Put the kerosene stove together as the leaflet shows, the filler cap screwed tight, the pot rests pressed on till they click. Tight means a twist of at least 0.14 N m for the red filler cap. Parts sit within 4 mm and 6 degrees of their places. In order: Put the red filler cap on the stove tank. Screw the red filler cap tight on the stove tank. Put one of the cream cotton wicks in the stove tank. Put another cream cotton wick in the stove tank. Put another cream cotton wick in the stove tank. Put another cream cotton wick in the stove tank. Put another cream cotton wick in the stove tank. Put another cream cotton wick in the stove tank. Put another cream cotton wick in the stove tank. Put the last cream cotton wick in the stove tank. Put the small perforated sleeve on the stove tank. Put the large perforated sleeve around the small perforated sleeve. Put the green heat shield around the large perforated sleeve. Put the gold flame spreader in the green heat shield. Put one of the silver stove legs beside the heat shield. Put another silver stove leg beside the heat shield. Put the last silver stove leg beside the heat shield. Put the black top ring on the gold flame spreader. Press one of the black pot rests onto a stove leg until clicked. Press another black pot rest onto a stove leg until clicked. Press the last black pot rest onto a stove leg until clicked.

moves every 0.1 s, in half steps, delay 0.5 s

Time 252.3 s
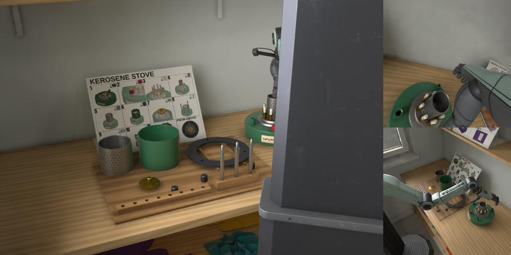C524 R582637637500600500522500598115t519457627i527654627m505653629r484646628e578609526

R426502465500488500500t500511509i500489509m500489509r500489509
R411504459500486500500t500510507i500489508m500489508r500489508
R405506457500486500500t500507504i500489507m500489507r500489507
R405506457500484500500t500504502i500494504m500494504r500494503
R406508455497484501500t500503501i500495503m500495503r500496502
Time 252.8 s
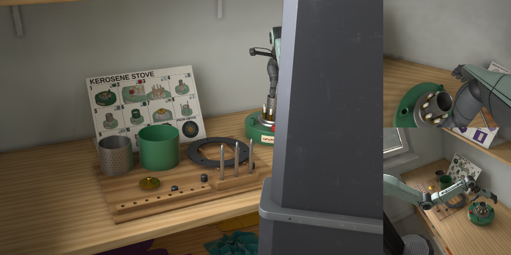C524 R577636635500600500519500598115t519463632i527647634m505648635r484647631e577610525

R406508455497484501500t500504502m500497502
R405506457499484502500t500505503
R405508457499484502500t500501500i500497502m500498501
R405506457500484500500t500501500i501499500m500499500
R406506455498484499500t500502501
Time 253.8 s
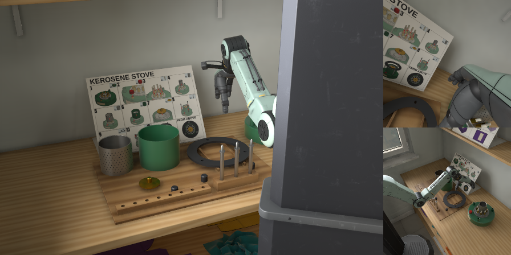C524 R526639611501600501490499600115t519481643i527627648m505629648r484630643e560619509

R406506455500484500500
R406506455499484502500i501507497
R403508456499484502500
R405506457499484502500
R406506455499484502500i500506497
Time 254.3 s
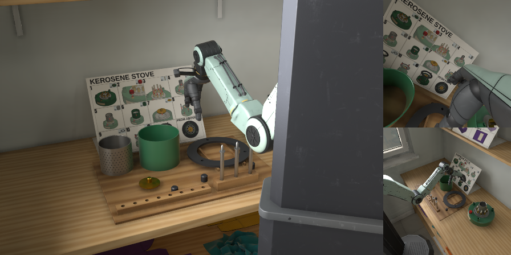C524 R499641599500600500475500597115t519482645i527624649m505630648r484630643e551620504

R406506455499484502500
R405506457502484501500
R406506455502484501500
R406506455499484502500
R410506456499484502500
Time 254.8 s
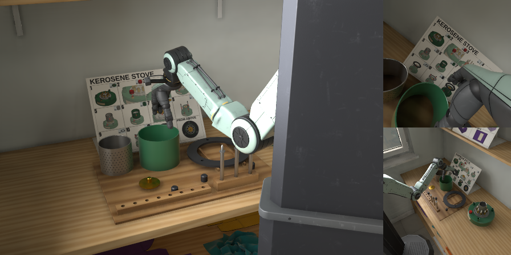C524 R473643587501600500461500592115t519483646i527626649m505630648r484630643e541618501

R420508463499486502500
R436512472499490502500
R462518482501494503500
R486522492
R500516500
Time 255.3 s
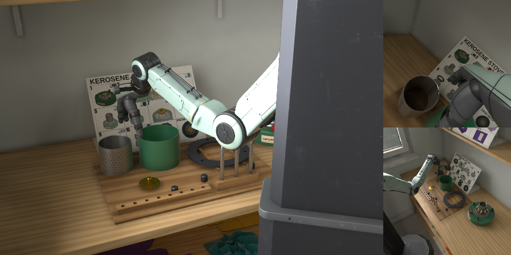C524 R446645575501600500447500585115t519483646i527627648m505630648r484630643e530614499

R501504503
R502500501
hold
hold
hold
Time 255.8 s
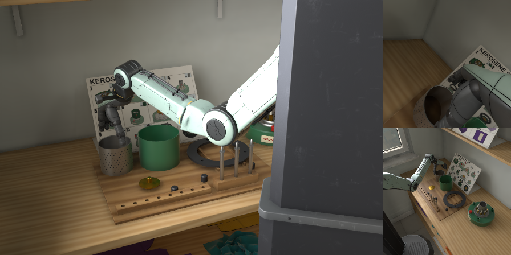C524 R434650569500600500441500581115t519483646i527627648m505630648r484630643e523610497

hold
R502498501
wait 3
R501518498
R502536496
R502538496
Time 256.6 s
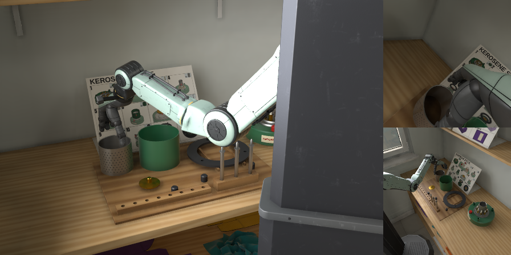C524 R434650569500600500442500581115t519483646i527627648m505630648r484630643e524611497

R501526498
R500514500
R500506500
R500500500
Rt500503501i500497501m500498501r500499501
Rt500506502i500494502m500495502r500496502
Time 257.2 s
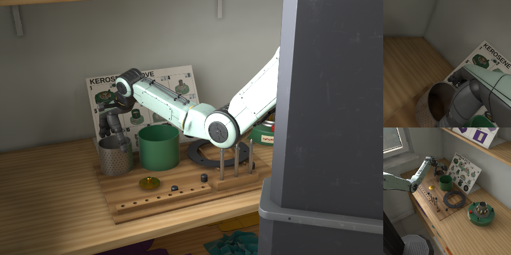C524 R434656569500600500442500581115t519483646i527627648m505630648r484630643e525612496

Rt500505502i500494501m500495502r500496502
Ri500501500m500495501r500496502
Rt500499500m500496500r500496501
Rt500498499m500495500r500495500
Rm500495500r500495500
Rm500494500r500495500
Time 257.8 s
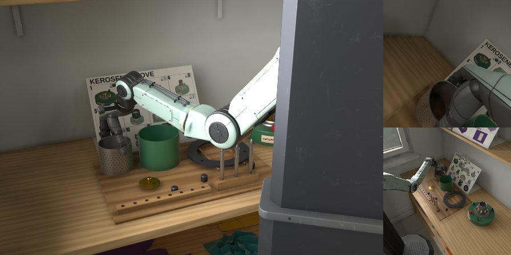C524 R434657569500600500442500581115t520486647i527622650m505628649r484629644e525612496

Rm500495500r499495500
Rm500495500r499495500
Rm500495500r500495500
Rt500513503i500499500m500499500r500498500
Rt500523505i500494502m500497501
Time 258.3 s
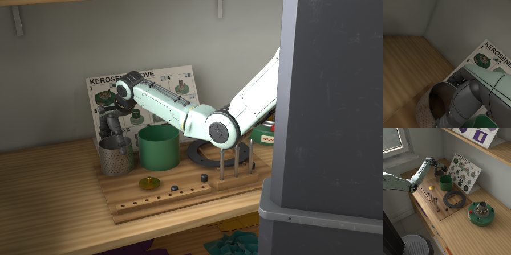C524 R434657569500600500442500581115t520486647i527621650m505620650r484621645e525612496

Rt500531504i500489502m500494500
Rt500529503i500488502m500488500
Rm500486500
Rt500525503i499488503m500485500
hold
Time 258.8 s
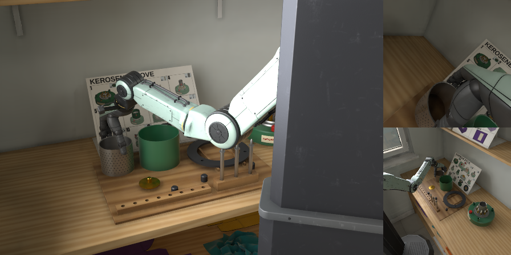C524 R434657569500600500442500581111t520487647i527620651m505614650r484614645e525612496

hold
hold
R500482500
R500458500
R500430500t499525502
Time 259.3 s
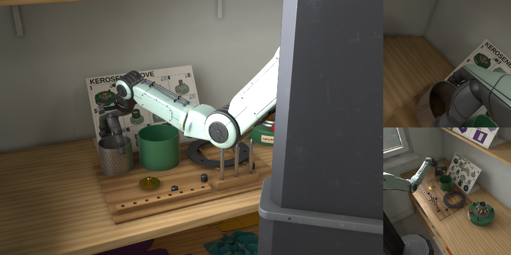C524 R434657569500600500442500581104t520494649i527619651m505617650r484614645e525612496

R501412498
R500398500
R499394502
R503394503
R510396506
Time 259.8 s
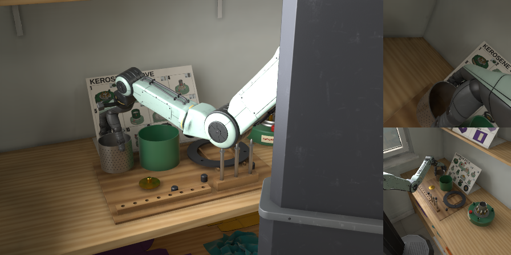C524 R434653569500600500442500581105t520493649i527619651m505617650r484614645e524611497

R534410516498506499500
R562426528499510497500
R583454540499514497500
R594482545498516499500
R598498547498516499500
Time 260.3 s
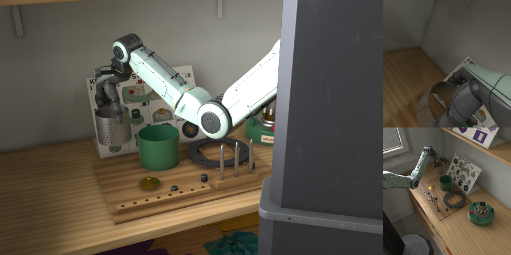C524 R435627569499600501442499581105t520494649i527619651m505617650r484614645e519606500

R598498547500516500500
R599498547501516498500
R598498547501516498500
R598500547499516497500
R598500547498516499500t498524503i499487503m502486500
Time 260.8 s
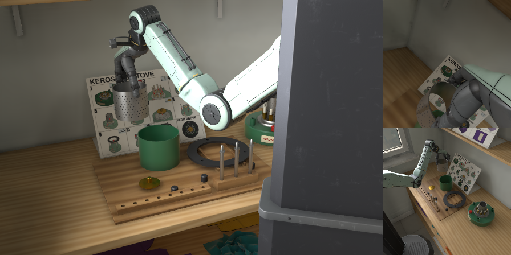C524 R452611577500600500450500587105t520494649i527619651m504617650r484614645e523604507

R598500547500518500500
R598500547501518498500
R598498547501516498500
R596498546501516498500t501527503i499489502m501489499
R597498544501516498500
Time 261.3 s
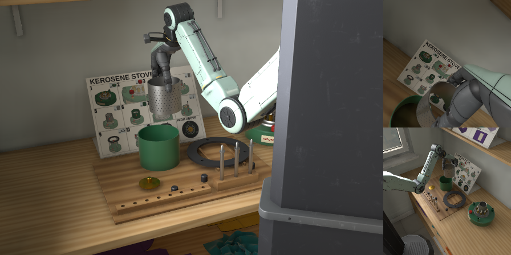C524 R479611590500600500464500593105t520494649i527619651m504617650r484614645e535609512

R597498544500516500500
R598498547500516500500
R598500547501516498500t502527503i498489502
R598500547501516498500
R596500546501518498500
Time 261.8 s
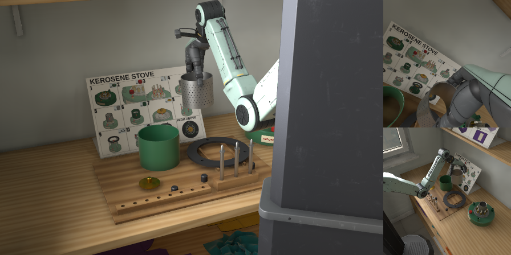C524 R506611603500600500479500598105t518491648i527617652m505615650r484614645e547610517

R596498546501518498500
R598498545500516500500
R598498545500516500500
R596500546503516499500
R596498546503516499500t502526503m501489500
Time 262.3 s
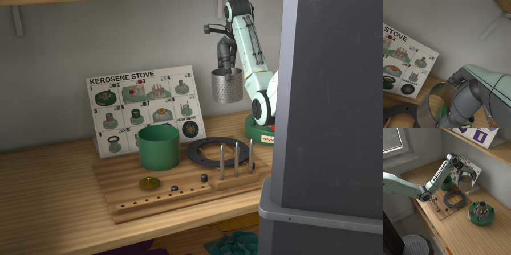C524 R533611616500600500494500600105t518491648i527617651m505615650r484614645e558609523

R593498542501516498500
R584502539501514498500
R567510532503512499500
R540518519
R512522507
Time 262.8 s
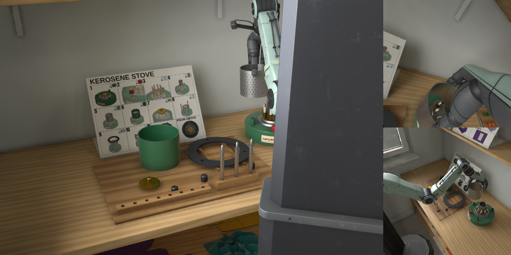C524 R560611628500600500510500599105t519491648i527617651m505615650r484614645e569605530

R500516500500502500500
hold
hold
hold
R499502502504500502500
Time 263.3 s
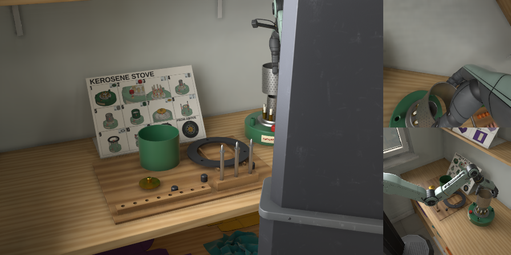C524 R580613638500600500522500598105t520491648i527617651m505615650r484614645e578601534

R499504502505500504500
R501506503502500505500
R502510501
R502524501501500503500
R500540500
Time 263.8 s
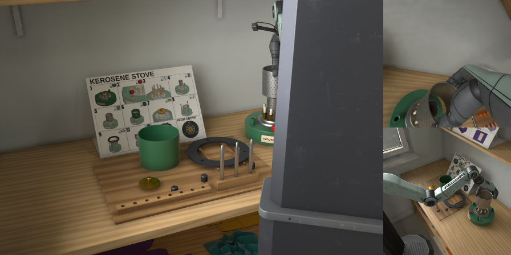C524 R581615638500600500522500597105t520491648i527617651m505615650r484614645e578602534

R498562499
R498576499
R501580498
R503570499
R501554498
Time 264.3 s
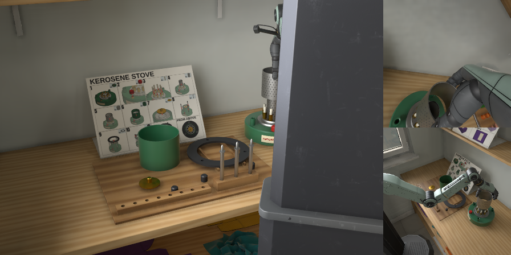C524 R581619639496600502522499597105t520491648i527617651m505615650r484614645e579603532

R501534498
R500514500
hold
hold
R500504500t500513502i499494501m501495500
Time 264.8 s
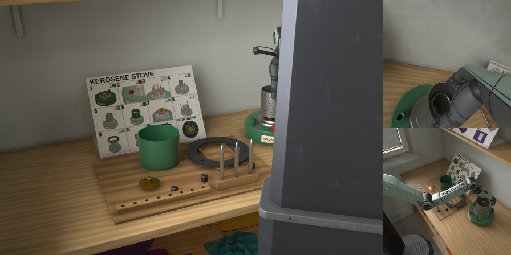C524 R581638639496600502522499597105t520491648i527617651m505615650r484614645e579609526

Rt500501500i500501500m500500501
Rt500500501m500501500r500501500
Rt500500501m500501500
Rt500500501i500501500m500501500r500502500
Ri500502500m500501500r500502500
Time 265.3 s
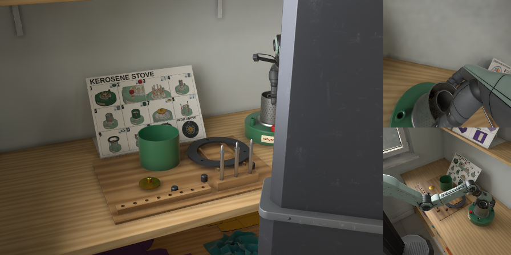C524 R581642638496600503522498597105t520491648i527617651m505615650r484614645e579611524

Rt500498500i500506498m500505500r500506500
Rt500495498i500511495m500511498r500510500
Ri500510495r500511499
Rt500498499
Rt500501501i501505498
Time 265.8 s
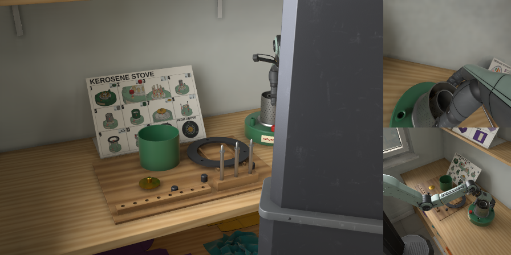C524 R581643638496600502522499597111t520488648i527619651m505617651r484616645e579611524

Ri501504498
R498488499
R496470498i500503499
R480458490501496498500t500498498i500505497m500502499r500502499
R452460474501490498500t500494496i500512494m500506497r500505497
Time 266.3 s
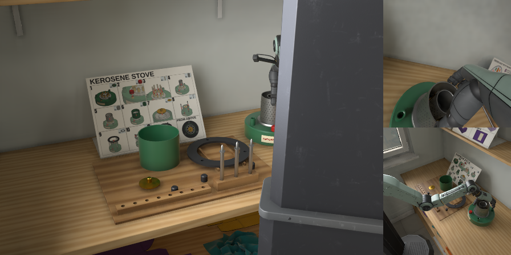C524 R581643638496600502522499597115t520484646i527625649m505628649r483628645e579611524

R428468460498488499500t500491494i500513493m500509495r500508494
R413476454498486499500t499490494i500513492m500510493r501508494
R406488450498484499500t499489494i500512491m500510492r500511492
R405496448498482499500t498492496i500505494m500508494r500509494
R406500449498482499500t500495497i500505495
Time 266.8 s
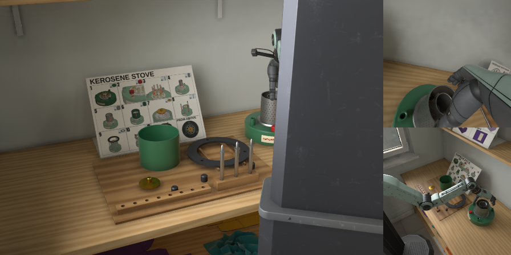C524 R577636637497600503520498598115t520484646i527626649m505629648r483630644e578610525

R405502448498484499500i500503497
R405502448498484499500
R404502450498482499500
R404502450497482501500
R406502449497484501500
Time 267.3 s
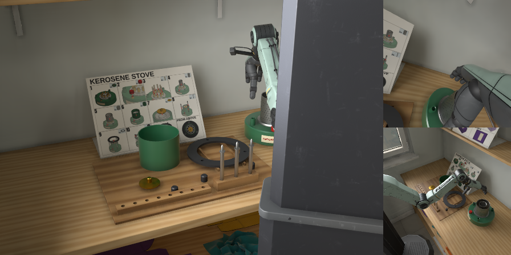C524 R553631624498600503506498600115t518469638i527641639m505644638r484644634e569615518

R408506449498484499500
R406510450498484499500
R406516450498484499500
R408522449498484499500
R408524449499484502500
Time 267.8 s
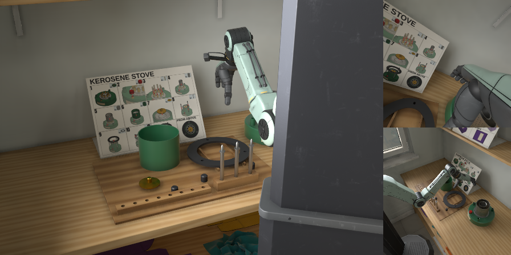C524 R527632609498600502490498599115t519468637i527644636m505645637r484645633e560619510

R409526452499484502500
R410526450500484500500
R409526452500484500500
R417526455500484500500
R427524461500486500500
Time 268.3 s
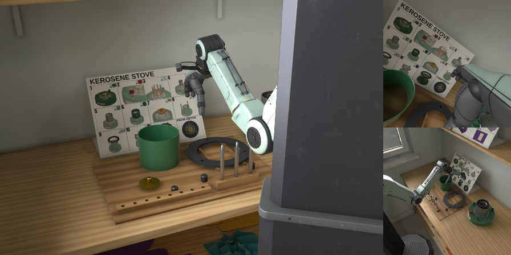C524 R501636595500600501475499597115t519468637i527644636m505645637r484645633e552621503

R449526472499490502500
R477528486499496502500
R495522496
R500510500
hold
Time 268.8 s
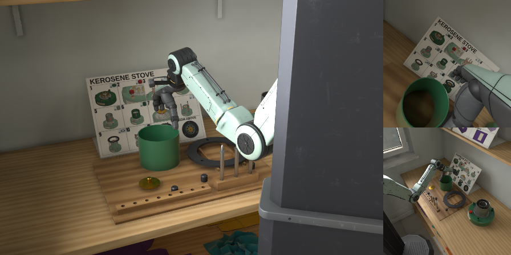C524 R477643583501600501461500592115t519468637i527644636m505645637r484645633e544621497

hold
hold
R498516499
R494532500
R496534498
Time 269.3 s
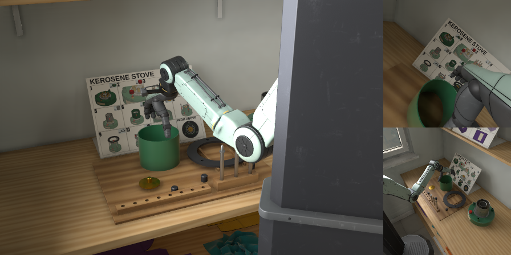C524 R471649580500600500458500591115t519468637i527644636m505645637r484645633e543622495

R498528499
R500516500
hold
hold
R501500498t500502501i500499501m500498502r500498502
Rt500505503i500496504m500495504r500494504
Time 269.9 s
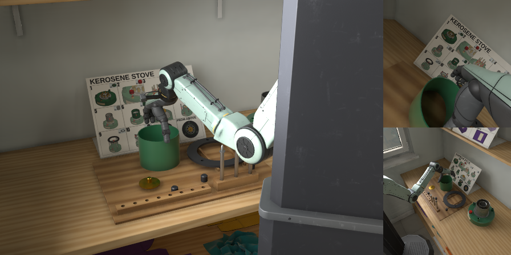C524 R471654580500600500458500591115t519468637i527644636m505645637r484645633e543622494

R500500500m500494504r500494504
Ri500495504m500494504r500494504
Ri500493504m500495503r500495503
Rt500501500i500494504m500495503r500496503
Rt500502501i500495503m500495503r500496503
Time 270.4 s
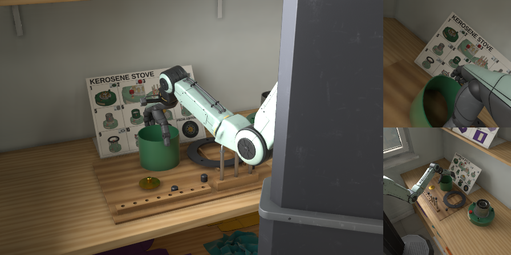C524 R471656579500600500458500591115t519469637i527644637m505644638r484644634e544623494

Rt500504502i501500500m500496503r500496503
Ri500501499m500496503r500495503
Rt501507502i500494502m500499499r500496503
Rt501515505i500488505m500495500
Rt500522506i500484505m500492500
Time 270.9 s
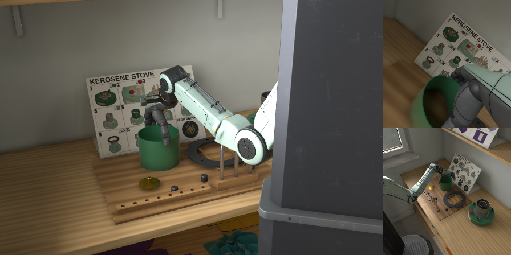C524 R471656580500600500458500591115t519474640i527635643m505635644r484635640e544623494

Rr500499500
R500498500t500522505i499483505m500490502r500498501
R505484504i499483506
R511464509500502500500i499482506m501488502r500494501
R532446517500506500500t498519504r500495501
R554436526500510500500
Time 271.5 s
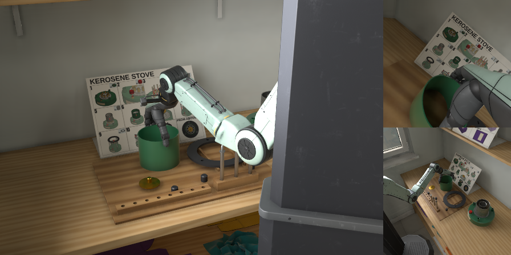C524 R471656579500600500458500591115t520478642i528634644m505633645r484629644e544623494

R566430534500510500500
R571428538500512500500t496519504i499480506r501496501
R570426540500512500500
R570426540501512498500
R571426538501512498500
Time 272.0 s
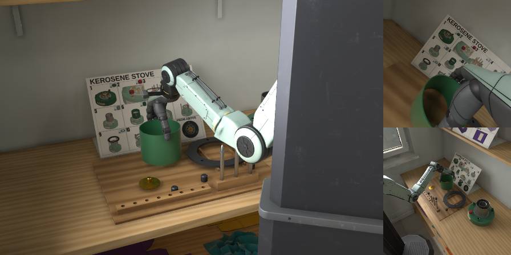C524 R474649581500600500460500592115t521480643i528635644m505634645r483628645e544622495

R573428539498512499500
R575428539498514499500
R577432540501514498500t496519504i499481506m501488503
R579444543501514498500
R585456546500514500500
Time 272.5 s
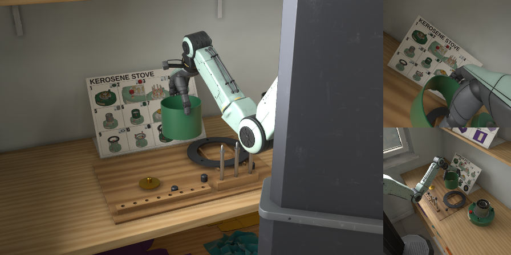C524 R493630592499600500470499595115t520479643i528635644m505634645r484628645e547619504

R591472548500516500500
R594486550501516498500
R594494550501516498500
R594496550501516498500
R594500550501516498500
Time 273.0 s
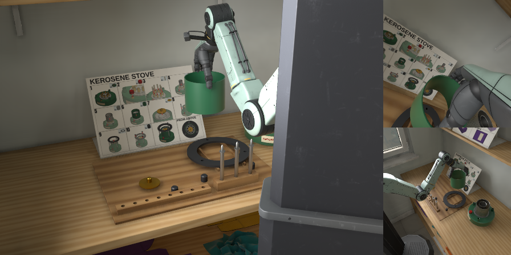C524 R514612603500600500483500598115t519479643i528635644m505634646r484628645e550613516

R594498550500516500500t498518504r501495501
R596498550500518500500
R596498550503518499500
R594498550503516499500
R591498548503516499500
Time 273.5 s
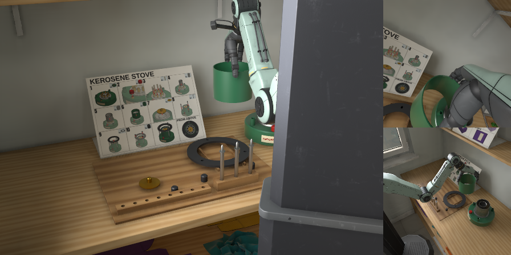C524 R540608616500600500497500600115t519479643i528635644m505634646r484628645e560608525

R580502542503514499500
R564508533501512498500
R537516520
R512522507503502499500
R500516500
